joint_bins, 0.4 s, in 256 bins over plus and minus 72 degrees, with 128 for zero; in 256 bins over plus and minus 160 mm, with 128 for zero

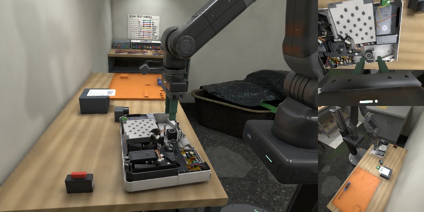R joints -5 33 100 -1 47 -4, 485 -32 104, 0 -1 -100, 16 -99 1, 38. Torso joints 490. Camera 566 523 379, -7 -91 -41, -100 6 5

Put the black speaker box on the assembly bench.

126 131 132 128 120 130 89 128
